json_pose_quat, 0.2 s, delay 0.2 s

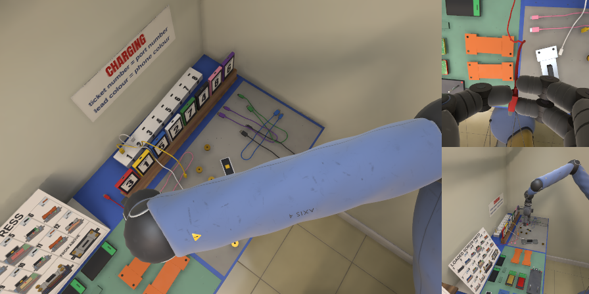R 559 -697 1104, 9 4 -100, -73 -68 -9, 2, tips 0 -15 159, 15 10 160, -15 10 161. Base. Camera 427 -610 1880, -8 -35 -94, -98 19 1
{"arm": {"position": [0.559, -0.697, 1.104], "rotation": [0.034, -0.916, 0.399, -0.032], "gripper": 0.002, "thumb": [0.000, -0.015, 0.159], "index": [0.015, 0.010, 0.160], "middle": [-0.015, 0.010, 0.161]}, "base": [0.000, 0.000, 0.000]}

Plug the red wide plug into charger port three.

{"arm": {"position": [0.506, -0.658, 1.028], "rotation": [0.099, -0.908, 0.398, -0.083], "gripper": 0.000, "thumb": [0.000, -0.009, 0.156], "index": [0.015, 0.005, 0.157], "middle": [-0.015, 0.004, 0.158]}}
